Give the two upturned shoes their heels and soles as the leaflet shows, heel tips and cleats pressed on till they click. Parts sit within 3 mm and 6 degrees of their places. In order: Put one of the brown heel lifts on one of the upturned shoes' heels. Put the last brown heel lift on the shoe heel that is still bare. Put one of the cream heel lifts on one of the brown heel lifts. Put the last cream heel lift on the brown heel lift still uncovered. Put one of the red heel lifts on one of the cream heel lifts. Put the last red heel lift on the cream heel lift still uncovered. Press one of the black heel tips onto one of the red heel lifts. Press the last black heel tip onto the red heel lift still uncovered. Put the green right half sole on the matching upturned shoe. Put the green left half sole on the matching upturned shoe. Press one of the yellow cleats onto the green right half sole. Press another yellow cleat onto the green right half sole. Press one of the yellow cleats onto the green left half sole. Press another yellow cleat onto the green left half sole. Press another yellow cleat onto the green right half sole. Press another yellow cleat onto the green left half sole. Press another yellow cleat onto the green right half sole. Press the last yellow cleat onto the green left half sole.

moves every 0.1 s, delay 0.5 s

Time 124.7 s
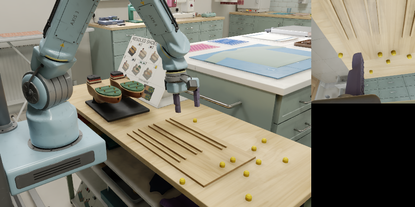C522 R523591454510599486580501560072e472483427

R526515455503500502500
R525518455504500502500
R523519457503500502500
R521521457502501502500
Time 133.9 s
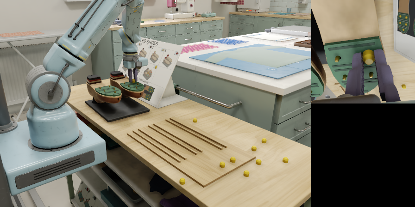C522 R473595556500600501580500560015e479493492

hold
hold
hold
hold
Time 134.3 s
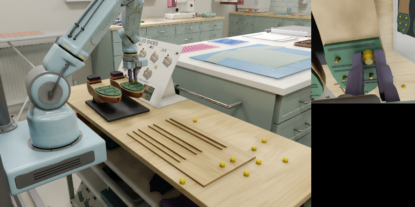C522 R473595556500600501580500560014e479493492

R500499500500500500514
R500499500500500500507
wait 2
R500499500
R499498499
R499493499
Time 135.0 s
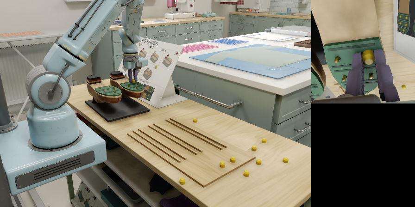C522 R473595556500600501580500560019e479493492

R500487499
R505485496
R513486491
R524490484
